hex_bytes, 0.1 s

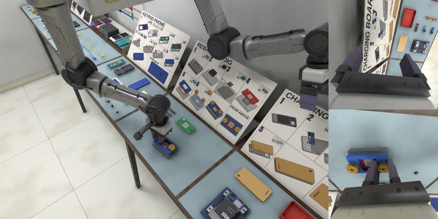R -20 700 504, 1 100 -1, -79 1 61, 24. L 455 418 443, 23 93 -29, -79 0 -62, 94. Base. Camera 747, 0 73 69, 100 0 0

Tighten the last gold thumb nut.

8007FF8007EF7FE96BC51800800800800800800000800800800
